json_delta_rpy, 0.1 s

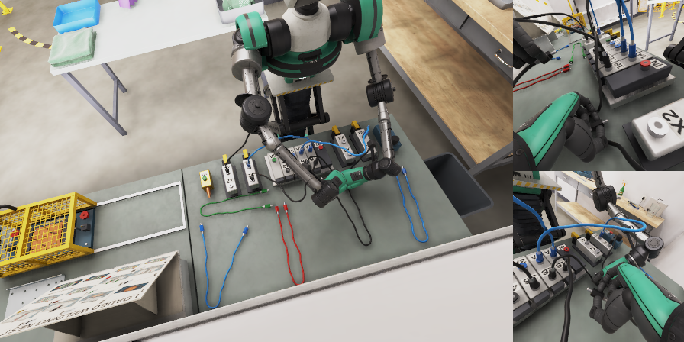R 504 -66 117, -26 -10 -96, -39 92 1, 2, tips 18 35 106, 18 58 108, 7 45 63, -10 43 56, -22 41 51. L 454 47 0, -34 -1 -94, -1 100 0, 2, tips 19 -33 107, 18 -57 108, 6 -43 64, -10 -41 57, -22 -41 52. Base. Camera 829 -337 992, -46 3 -89, 25 96 -9

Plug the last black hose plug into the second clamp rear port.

{"right": {"grip": 0.00}, "left": {"grip": 0.00, "index": {"index_x": 0.2, "index_y": 1.0, "index_z": -0.3}, "middle": {"middle_x": 0.0, "middle_y": -2.0, "middle_z": -0.4}, "ring": {"ring_x": 0.1, "ring_y": -1.0, "ring_z": -1.2}}}
